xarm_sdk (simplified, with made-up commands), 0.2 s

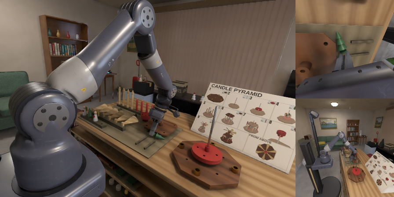R 491 -20 911, -26 12 -96, -92 -33 20, 6. Base. Camera -52 -377 1287, 77 57 -30, 61 -79 7
arm.set_servo_cartesian([490.6, -20.0, 910.9, 168.0, 11.2, -72.4])
arm.set_gripper_position(48)
base.move(0.0, 0.0, 0.0)

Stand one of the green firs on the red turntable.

arm.set_servo_cartesian([487.3, -18.4, 918.3, 168.1, 11.2, -72.3])
arm.set_gripper_position(51)
base.move(0.1, 0.2, 0.0)
